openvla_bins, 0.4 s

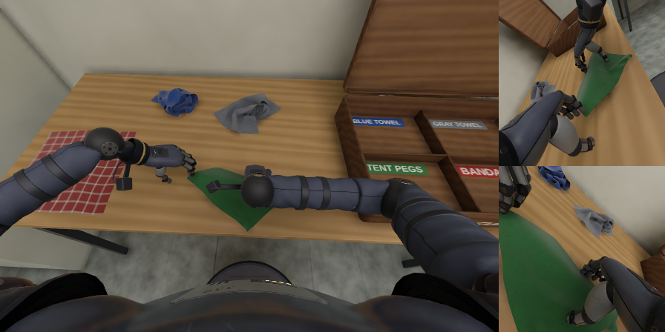R 6 73 655, 0 55 83, 4 -83 55, 78, tips 15 1 124, 21 93 125, 4 93 126, -13 94 121, -27 91 108. L -215 32 628, 0 53 85, -92 32 -20, 50, tips 15 -14 125, 21 -80 125, 4 -80 125, -12 -80 122, -28 -82 109. Base. Head 0 58. Camera 621, 0 -53 -85

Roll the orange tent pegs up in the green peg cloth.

128 132 134 128 128 128 206 128 128 128 128 128 128 128 128 128 128 128 128 128 128 128 128 128 128 128 128 128 133 128 128 128 128 128 128 128 128 128 128 128 128 128 128 128 128 128 128 128 128
